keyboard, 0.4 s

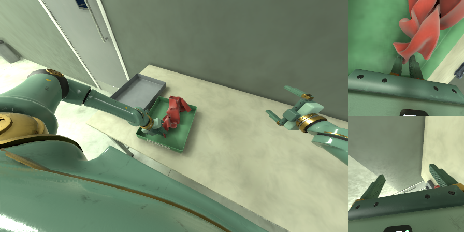R 446 366 341, -12 24 96, -10 96 -25, 110. L -60 610 314, 55 83 2, 83 -55 2, 17. Base. Head 26 54. Camera 1438, 0 81 58, 100 0 0

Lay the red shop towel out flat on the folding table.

L> a6 f3 x10
